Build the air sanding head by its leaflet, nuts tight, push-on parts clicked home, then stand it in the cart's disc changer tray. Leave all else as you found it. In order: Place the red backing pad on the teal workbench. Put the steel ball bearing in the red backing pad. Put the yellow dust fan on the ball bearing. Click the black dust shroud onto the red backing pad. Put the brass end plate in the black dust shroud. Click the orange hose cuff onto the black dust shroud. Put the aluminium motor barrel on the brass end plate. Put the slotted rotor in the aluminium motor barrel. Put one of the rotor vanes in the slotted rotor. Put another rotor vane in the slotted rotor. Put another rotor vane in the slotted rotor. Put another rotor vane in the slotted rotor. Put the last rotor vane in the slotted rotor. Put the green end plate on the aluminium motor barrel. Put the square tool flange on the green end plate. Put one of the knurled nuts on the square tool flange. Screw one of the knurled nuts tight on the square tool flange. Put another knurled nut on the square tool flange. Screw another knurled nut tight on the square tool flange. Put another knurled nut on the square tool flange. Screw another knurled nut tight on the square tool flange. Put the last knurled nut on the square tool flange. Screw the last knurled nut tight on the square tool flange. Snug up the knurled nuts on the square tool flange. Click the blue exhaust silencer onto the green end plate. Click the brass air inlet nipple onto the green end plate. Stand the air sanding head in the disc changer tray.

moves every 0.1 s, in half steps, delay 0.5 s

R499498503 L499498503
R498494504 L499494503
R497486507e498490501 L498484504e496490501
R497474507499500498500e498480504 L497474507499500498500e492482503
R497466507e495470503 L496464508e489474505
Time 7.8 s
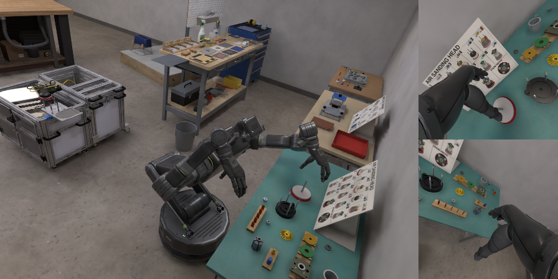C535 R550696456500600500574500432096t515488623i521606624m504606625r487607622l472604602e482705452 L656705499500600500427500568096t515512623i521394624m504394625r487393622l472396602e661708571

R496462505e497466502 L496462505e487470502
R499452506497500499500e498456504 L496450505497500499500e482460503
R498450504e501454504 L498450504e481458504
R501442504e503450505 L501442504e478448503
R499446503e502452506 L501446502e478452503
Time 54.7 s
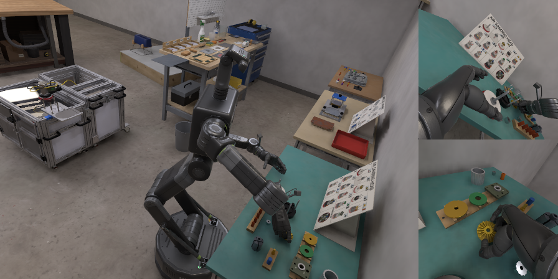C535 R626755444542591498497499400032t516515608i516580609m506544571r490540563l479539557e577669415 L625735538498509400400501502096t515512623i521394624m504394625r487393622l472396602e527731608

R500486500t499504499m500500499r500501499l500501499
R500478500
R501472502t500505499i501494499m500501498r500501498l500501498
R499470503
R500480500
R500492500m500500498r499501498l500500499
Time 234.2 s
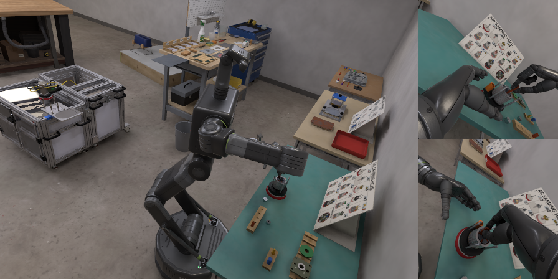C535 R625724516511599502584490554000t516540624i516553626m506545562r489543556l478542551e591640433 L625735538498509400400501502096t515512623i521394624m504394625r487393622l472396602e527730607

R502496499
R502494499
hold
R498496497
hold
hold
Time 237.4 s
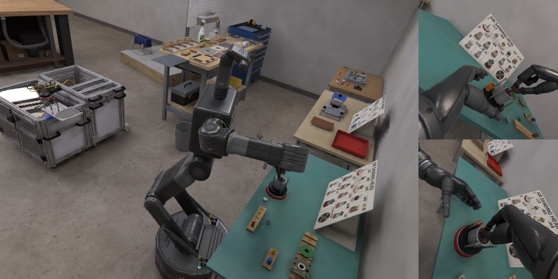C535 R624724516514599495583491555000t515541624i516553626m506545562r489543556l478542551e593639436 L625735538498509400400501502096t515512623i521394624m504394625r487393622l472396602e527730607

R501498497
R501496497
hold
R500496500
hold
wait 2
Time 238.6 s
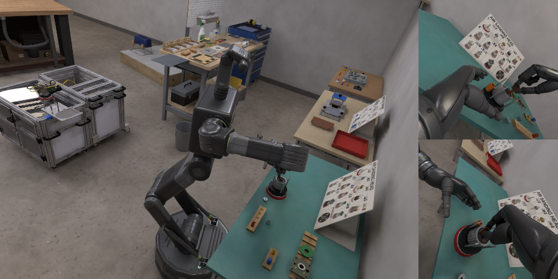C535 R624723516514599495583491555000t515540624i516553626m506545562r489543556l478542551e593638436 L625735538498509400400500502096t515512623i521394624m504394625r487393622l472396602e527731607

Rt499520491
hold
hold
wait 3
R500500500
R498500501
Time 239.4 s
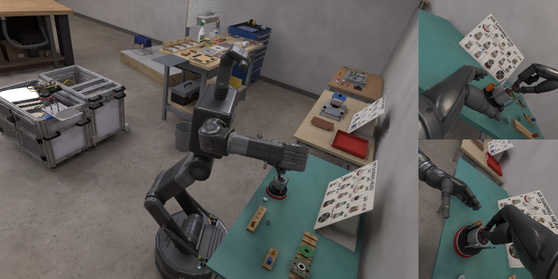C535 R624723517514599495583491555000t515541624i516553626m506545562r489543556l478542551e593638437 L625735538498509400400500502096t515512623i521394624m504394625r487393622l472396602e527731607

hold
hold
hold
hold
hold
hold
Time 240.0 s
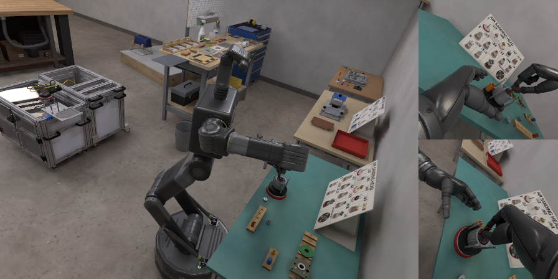C535 R624723517514599495583491555000t515541624i516553626m506545562r489543556l478542551e593638437 L625735538498509400400500502096t515512623i521394624m504394625r487393622l472396602e527731607

R501498497510500508500
R501498494516500513500
R503498493512500511500
hold
Rt502519492
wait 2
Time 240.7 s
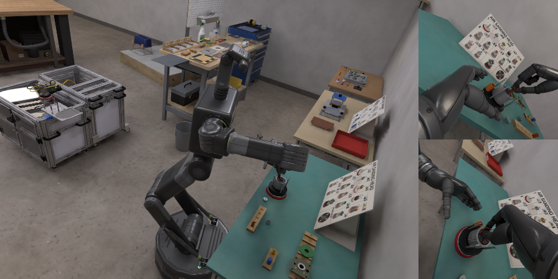C535 R624723517512599497583491554000t514541624i516553626m506545562r489543556l478542551e592638436 L625735538498509400400500502096t515512623i521394624m504394625r487393622l472396602e527731607

hold
hold
hold
hold
R497500499507504493500
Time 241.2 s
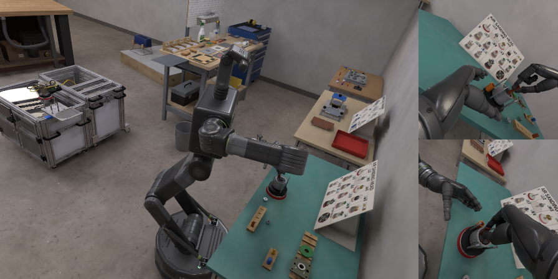C535 R624723516507600503584493554000t514541624i516553626m506545562r489543556l478542551e591638433 L625735538498509400400500502096t515512623i521394624m504394625r487393622l472396602e527731607

R494500499511508485500e494540480
R494498499509508489500
hold
hold
hold
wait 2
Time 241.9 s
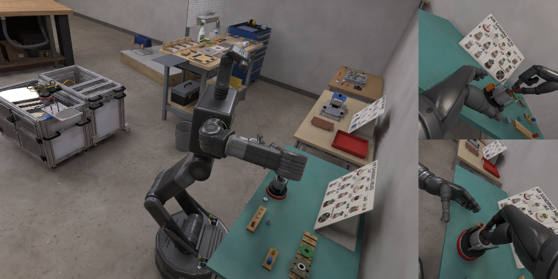C535 R624723517514599507585485550000t514541624i516553626m506545562r489543556l478542551e590642430 L625736538498509400400500502096t515512623i521394624m504394625r487393622l472396602e527731607

hold
hold
hold
R501500497
R502500496t503519492
R502500496
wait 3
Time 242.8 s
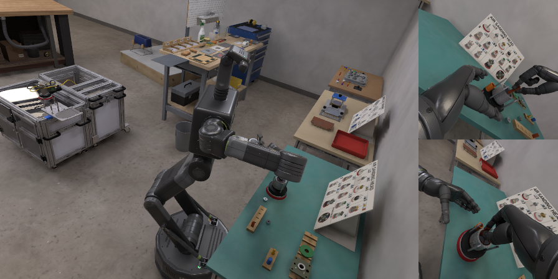C535 R624723517514599508585484549000t514541624i516553626m506545562r489543556l478542551e590644430 L625735538498509400400500502096t515512623i521394624m504394625r487393622l472396602e527731607

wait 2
R499500498
hold
R499502498
R500502500
R502506499
R502506499
R500504500
R500500500
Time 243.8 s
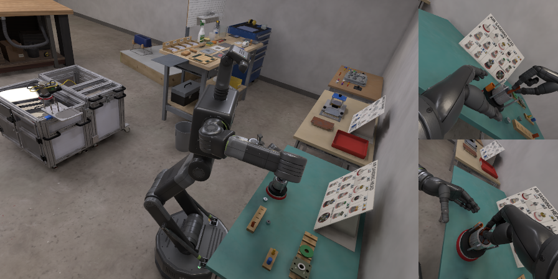C535 R624723516514599508585484549000t515541624i516553626m506545562r489543556l478542551e590644430 L625735538498509400400500502096t515512623i521394624m504394625r487393622l472396602e527731607

hold
hold
hold
hold
hold
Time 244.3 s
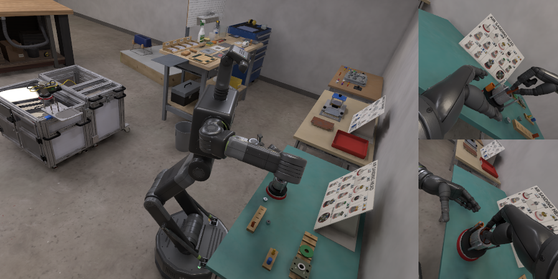C535 R624725516514599508585484549000t515541624i516553626m506545562r489543556l478542551e590645430 L625735538498509400400500502096t515512623i521394624m504394625r487393622l472396602e527731607

R504500495508502509500e487516482
R506504491516502516500e479528466
R506512488520502518500
R506516491517502515500
R504510495
R502504499502500503500
R500500500
hold
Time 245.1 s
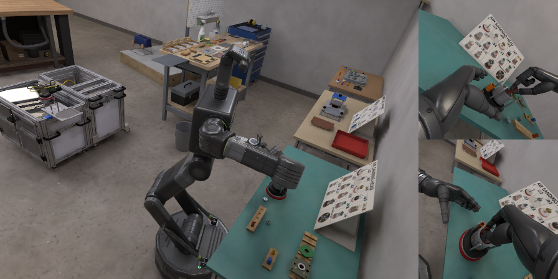C535 R625725515507599515587487548000t515541624i516553626m506545562r489543556l478542551e588648426 L625735538498509400400500502096t515512623i521394624m504394625r487393622l472396602e527731607

Rt503515495i503483493
Rt501505498i501494498
Rt500499500i499500500
Rt499499500i499501500
Rt499499500i499502500
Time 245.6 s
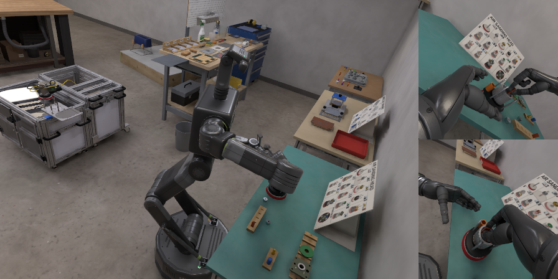C535 R625727515502598521588489546000t515541624i516553626m506545562r489543556l478542551e586650423 L625735538498509400400500502096t515512623i521394624m504394625r487393622l472396602e527731607

Rt500498500i500502500
Rt500495499i499506499m500500502r500499501l500499501
Rt500495500r501497503l500500503
Rt500497500m500499507r500498506l500499504
Rm500499504l501497504
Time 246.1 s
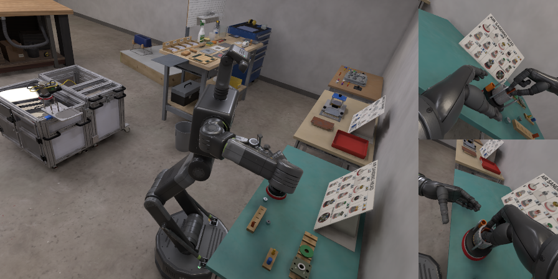C535 R625727515502598521588489546000t515538624i516555626m506545562r489543556l478542551e586650423 L625735538498509400400500502096t515512623i521394624m504394625r487393622l472396602e527731607

Rm500499507r500500503l501498504
Rm500500505r500500502l501499503
Ri500499500m500500505r500500502
Rr500500502l500500502
Rr500500502
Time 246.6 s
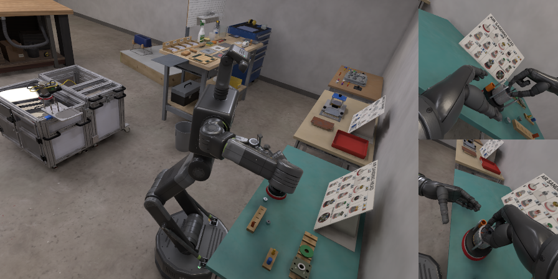C535 R625727515502598520588489546004t514533624i516561625m506544567r490540560l478541555e586650423 L625735538498509400400500502096t515512623i521394624m504394625r487393622l472396602e527731607

R500496500r500500502
R499480498
R498462497500502500500
R494452487500512500500
R485454474498528501500
R472476456496548501500
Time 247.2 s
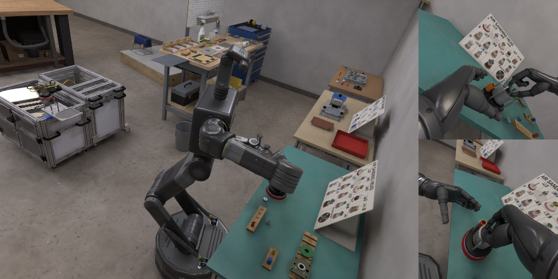C535 R625727515502598520588489546004t515533624i516560625m506543574r490540565l478539559e586650423 L625735538498509400400500502096t515512623i521394624m504394625r487393622l472396602e527731607

R463500443494564502500e494518492
R458514436495572503500
R460516435495574503500
R460518435493576505500
R461520437493574505500
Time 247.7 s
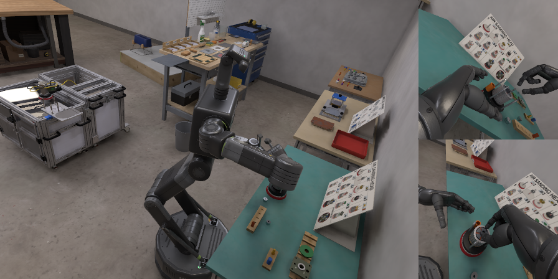C535 R623718511504598519594489533004t515533624i516560625m506543574r490540566l478539559e583645421 L625735538498509400400500502096t515512623i521394624m504394625r487393622l472396602e527731607

R461520437495574506500e518530522
R459520438495574506500e522508524
R458518436496576508500e522482528
R459518438497574507500e518468522
R461518437497576507500e513466518
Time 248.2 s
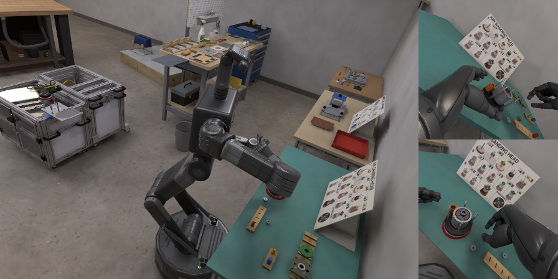C535 R612721494511599510595492469004t515533624i516560625m506543574r490540566l478539559e584652421 L625735538498509400400500502096t515512623i521394624m504394625r487393622l472396602e527731607

R463516436498576508500e502470506
R463516433500576507500e487486485
R462518431502574506500
R461522430502574506500
R462520431502574506500
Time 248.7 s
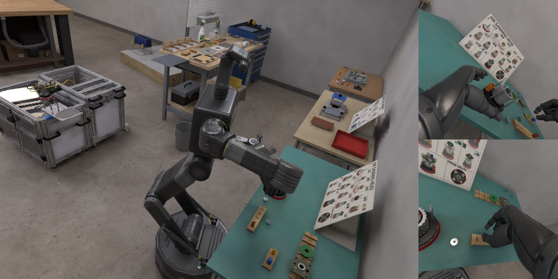C535 R602726477509600501555495417004t515533624i516560625m506543574r490540566l478539559e588652426 L625735538498509400400500502096t515512623i521394624m504394625r487393622l472396602e527731607

R464520437503570505500
R467520445503564505500
R474520459502548503500
R485520474501530502500
R495512489501514502500
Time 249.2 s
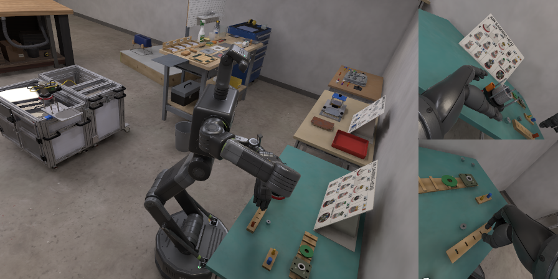C535 R592731459503600498490498400004t515533624i516560625m506543574r490540566l478539559e583651419 L625735538498509400400500502096t515512623i521394624m504394625r487393622l472396602e527731607

hold
R501498502
hold
hold
hold
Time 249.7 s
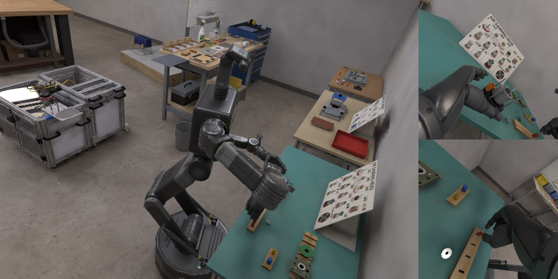C535 R585737448500600500449500414004t515533624i516560625m506543574r490540566l478539559e571655409 L625735538498509400400501502096t515512623i521394624m504394625r487393622l472396602e527731607

hold
R501498502
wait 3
Rt501498500i500502500
hold
Rt500498500
hold
hold
R498516504502498499500
R495532506
R496534505
R501526502e510508508
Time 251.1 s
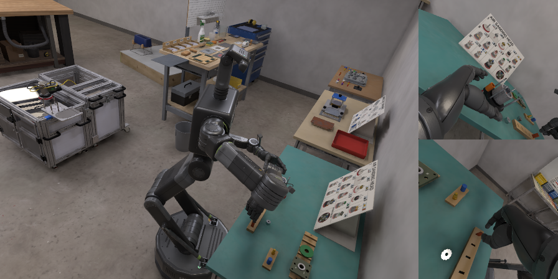C535 R585737448500600500448499414006t515531624i516562625m506544574r490540566l478539559e570656409 L625735538498509400400500502096t515512623i521394624m504394625r487393622l472396602e527731607

R503514501
hold
hold
Rt500503500i500499500
Rt500505500i500496500
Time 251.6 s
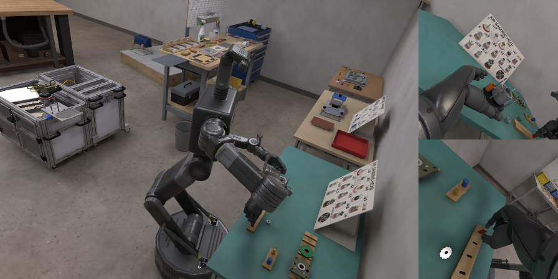C535 R584743449500600500449500414007t515531624i516562625m506544574r490540566l478539559e571659409 L625735538498509400400500502096t515512623i521394624m504394625r487393622l472396602e527731607

hold
Rt500504500i500496500
Rt500504500i500496500
R500500500t500504500i500496500
Rt500504500i501496500
Rt500504500i501495500
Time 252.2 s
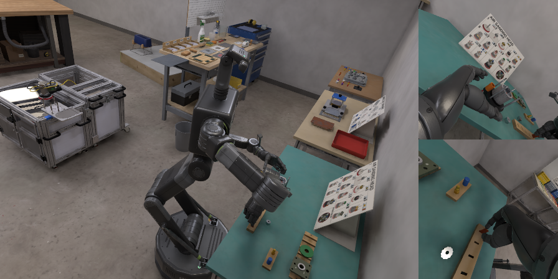C535 R584744449500600500449500414002t515534624i516560625m506544574r490540566l478539559e572659410 L625735538498509400400500502096t515512623i521394624m504394625r487393622l472396602e527731607

Rt501504498i501495498
Rt501512495i502488494m500500497r500501498l501500498
Rt502519491i503481490r500500497
Rt502520492m500500497r500500497l501501497
Ri502481491m500500497r500500497
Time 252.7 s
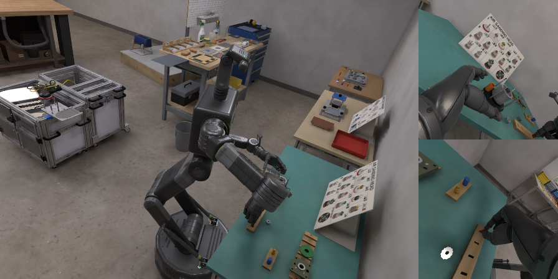C535 R584744449500600500449500414000t515539625i516555626m506544574r490540566l478539559e572659410 L625735538498509400400500502096t515512623i521394624m504394625r487393622l472396602e527731607

Rt501518493m500500497r500500497l501500498
Ri500480491m500500497r500500497l500500498
Rm500500497r500500497l500500498
hold
R501496502t503518492m500500497r500501497l500501498
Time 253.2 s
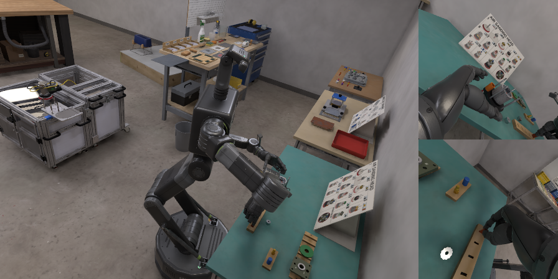C535 R584744449500600500449500414000t516541623i520554625m506544571r490540563l479540557e572659410 L625735538498509400400500502096t515512623i521394624m504394625r487393622l472396602e527731607

R501482502
R503466505
R519460524498498501500t504518492i503481491m500501498r500501499l500501498
R537460547498498504500
R558454574497496507500e575466570
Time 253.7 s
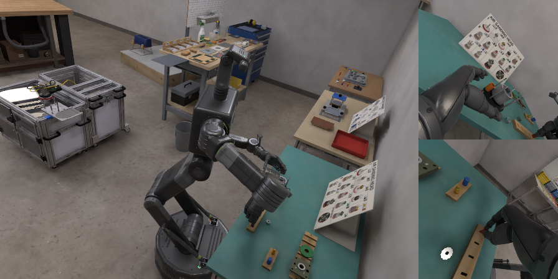C535 R584744449500600500449500414000t515541624i517554625m506544566r490540559l479540554e572659410 L625735538498509400400500502096t515512623i521394624m504394625r487393622l472396602e527731607

R573448591497494509500r499501499e588450595
R581446600498494511500e585438612 Le499498498
R583446598498494511500e570434619
R583444596497494509500e556452617
R580442595497494509500e542474607
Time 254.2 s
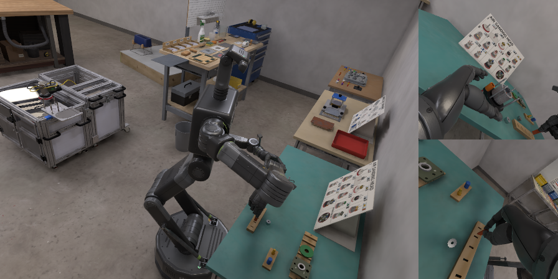C535 R589735455498600499450499414000t515541623i517553625m506545563r490542556l478542551e576656413 L625735538498509400400501502096t515512623i521394624m504394625r487393622l472396602e527731607

R578446595498494508500e535482610
R577450593498494508500e526488611
R579452593498494508500e523504621
R577460593496494508500e511504631
R562494576496494505500e502508630
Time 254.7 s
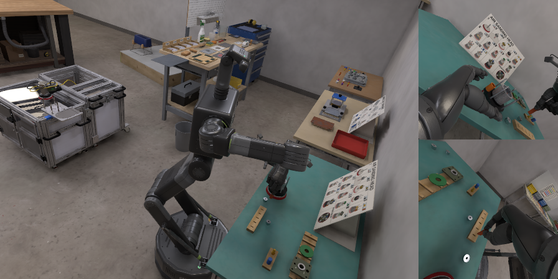C535 R610721481489599496455491411000t515541623i517553625m506545563r490542556l478542551e596642442 L625735538498509400400500502096t515512623i521394624m504394625r487393622l472396602e527731607

R546530556498496504500e496530607
R525544529e499544559
R508542504e503540518
R500526493
hold
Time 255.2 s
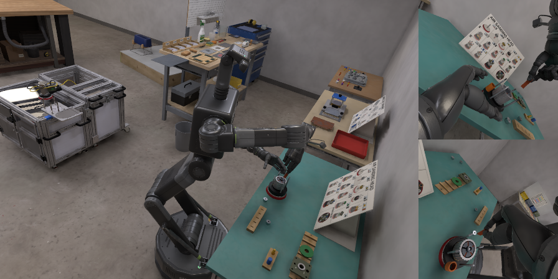C535 R630709506480598492461485409000t515541623i517553625m506545563r490542556l478542551e603640474 L625735538498509400400500502096t515512623i521394624m504394625r487393622l472396602e527731607

hold
hold
hold
Rt505518492r500501500
R498500494
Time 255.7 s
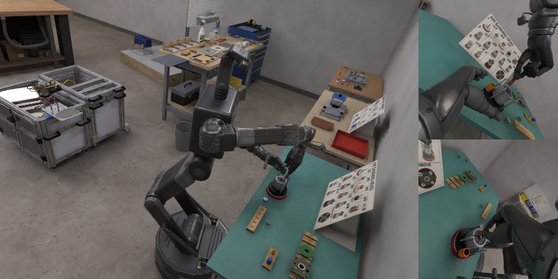C535 R635718512479597492462484409000t515541623i517553625m506545563r490542556l478542551e603648488 L625735538498509400400500502096t515512623i521394624m504394625r487393622l472396602e527731607

hold
hold
R498498497
hold
hold
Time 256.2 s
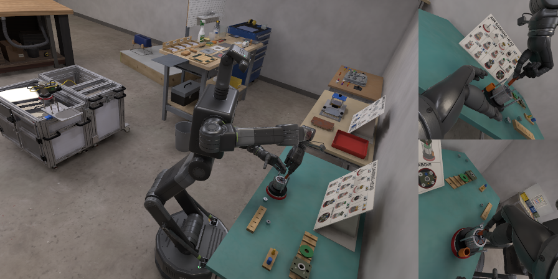C535 R635718512479597492462484409000t515541623i517553625m506545563r490543556l478542551e603648488 L625735538498509400400500502096t515512623i521394624m504394625r487393622l472396602e527731607

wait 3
R500498500502498496500
R498500501504496495500e501498487
R497502499
R496506498e503514493
R499506498e501516494
R497508499e500516493
R497504499t506518492e501510497
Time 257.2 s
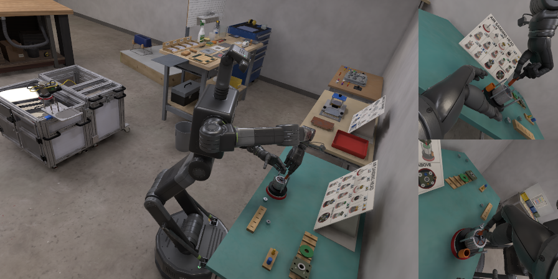C535 R634718511480598492463485409000t515541623i517553625m506545563r490543556l478542551e603647487 L625735538498509400400500502096t515512623i521394624m504394625r487393622l472396602e527731607

R494504499
hold
hold
hold
hold
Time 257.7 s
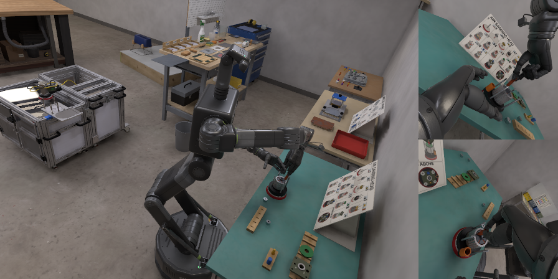C535 R634719512482598493463486408000t515541623i517553625m506545563r490543556l478542551e603650485 L625735538498509400400500502096t515512623i521394624m504394625r487393622l472396602e527731607

hold
hold
hold
hold
R499500496
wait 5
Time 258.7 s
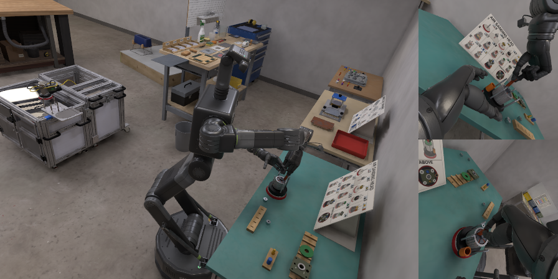C535 R633720512481598493463486408000t516541623i517553625m506545563r490543556l478542551e603651485 L625735538498509400400500502096t515512623i521394624m504394625r487393622l472396602e527731607

hold
R499502498
R499504498
R499506498
R499504498
R498502497
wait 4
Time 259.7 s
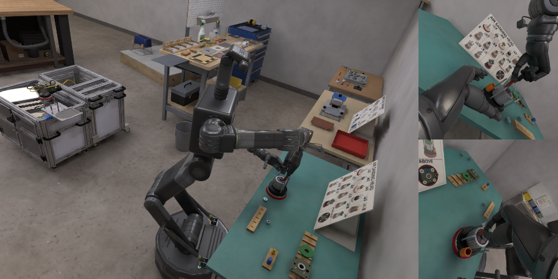C535 R633721512481598493463486408000t516541623i517553625m506545563r490543556l478542551e603651485 L625735538498509400400500502096t515512623i521394624m504394625r487393622l472396602e527731607

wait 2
R494500502495498489500e500510490
R486504505491498480500
R486514505491498477500e501516487
R490522502494498480500e502526492
R491530501496500488500e500536493
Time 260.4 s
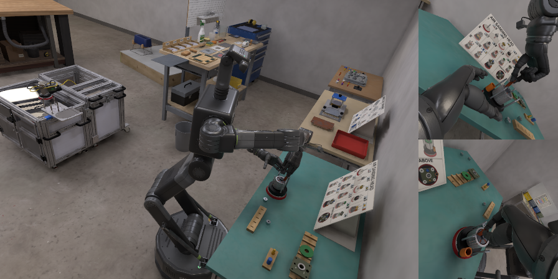C535 R633722511481598493463486408000t516541623i517553625m506545563r490543556l478542551e604651484 L625735538498509400400500502096t515512623i521394624m504394625r487393622l472396602e527731607

R494530499e498536494
R498520497
R499508498502500499500
R499500498
hold
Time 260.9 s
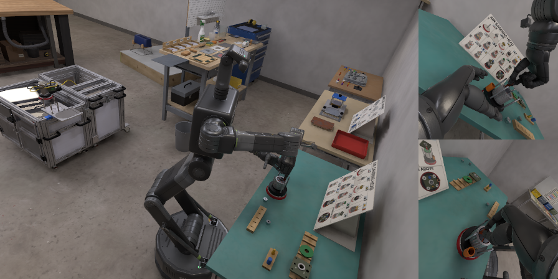C535 R631725512498599486463486408000t516541623i517553625m506545563r490543556l478542551e604655482 L625735538498509400400500502096t515512623i521394624m504394625r487393622l472396602e527731607

Rt504513495i503486494
Rt501505498i500495498
Rt500499500i499500500
Rt500499500i498501500
Rt500498500i499502500
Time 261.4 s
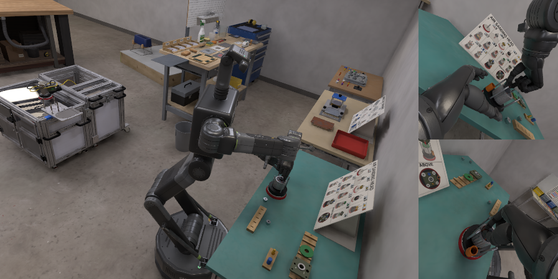C535 R631729512499599487462487408000t516541623i517553625m506545563r490543556l478542551e604660481 L625735538498509400400500502096t515512623i521394624m504394625r487393622l472396602e527731607

Rt501498500
Rt501497500i500503500
Rt500498500i500502500
Ri500502500m500500501r500499501l500500501
Rm500500502r500499502
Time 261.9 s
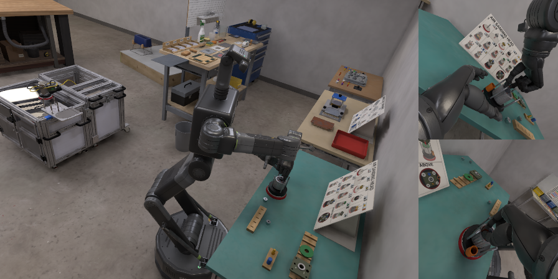C535 R631729512499599487462487408000t516539624i517555626m506545563r490543556l478542551e604660481 L625735538498509400400500502096t515512623i521394624m504394625r487393622l472396602e527731607

Ri500501500
Rl500499501
hold
hold
R499478498l501500500e501480502
R500454493500498500500e502458496
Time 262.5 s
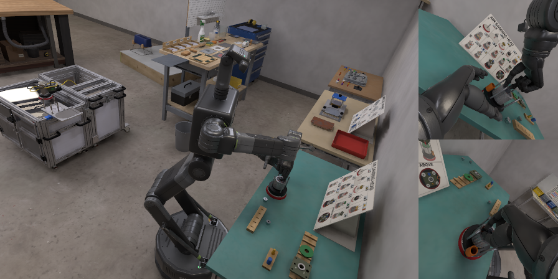C535 R631729512499599487462487408000t516536623i516558625m506545564r490542557l478542551e604660481 L625735538498509400400500502096t515512623i521394624m504394625r487393622l472396602e527731607

R504442471500488500500t500498501i500501500m500500502r500499503l501499502
R506446442503476501500i499501500m500497505r500499505l501499504
R508476407504460499500i499501500m500498505l500499503e494468397
R512508380506448501500t499499500m500500503r500501503e485478377
R511530368504442502500m500500502r500500502l500500502
R511530368504442502500m500500502r500500502
R510530371504444502500m500500502
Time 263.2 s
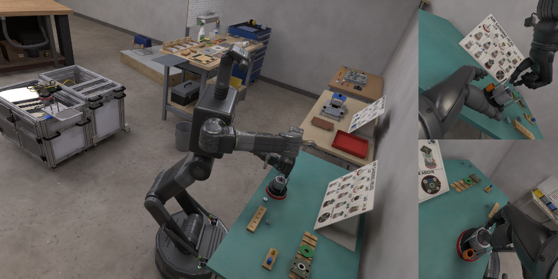C535 R632721510499599486466487407001t516536624i516559625m506545565r490542559l478541553e604652478 L625735538498509400400500502096t515512623i521394624m504394625r487393622l472396602e527730607

R513530367505442504500m500500502r500499501l500500502
R513532367505442504500m500500502r500499501
R512532370505444504500m500501502e413502385
R512530370504442502500r500500501l501500501e400520387 Le501500497
R512528370504442502500e386534392
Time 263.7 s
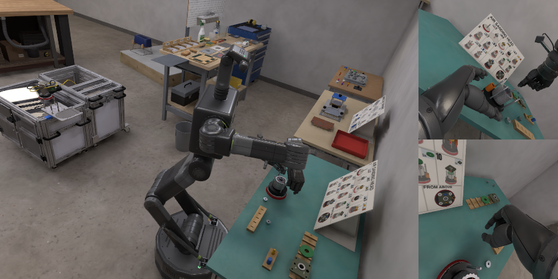C535 R635723481503600492511491401003t515534624i516560625m507543571r490541564l478540557e599645447 L625735538498509400400500502096t515512623i521394624m504394625r487393622l472396602e527731607

R512528377502446503500e394534418
R511534393502454503500l500499500e414540443
R511530422501466502500
R507526451500480500500
R505516479500490500500
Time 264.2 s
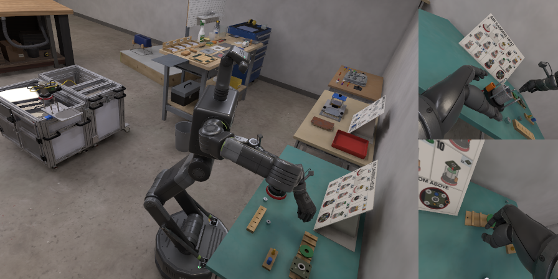C535 R638732447502600498560497420003t515534624i516560625m507543574r490540566l478540559e578645415 L625736538498509400400500502096t515512623i521394624m504394625r487393622l472396602e527731607

hold
hold
hold
hold
hold
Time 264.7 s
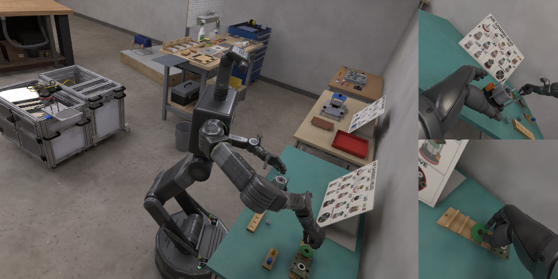C535 R640740422500600500585500447003t515534624i516560625m507544574r490540566l478539560e559652402 L625735538498509400400501502096t515512623i521394624m504394625r487393622l472396602e527731607

R503498505
hold
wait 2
Rt500499500i500502500
Rt500492502i500511502m499500508
Rt500476503i500525503m498506527
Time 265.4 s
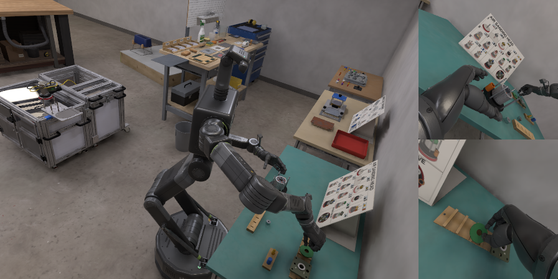C535 R640740422500600501586500448003t515534624i516560625m507544574r490540566l478539560e559653401 L625735538498509400400500502096t515512623i521394624m504394625r487393622l472396602e527731607

Rt500464500i505532501m497537546
Rt500464497i505532497m498559540
Ri506522496m501552521
Ri505511497m504529503
Rm503510499
hold
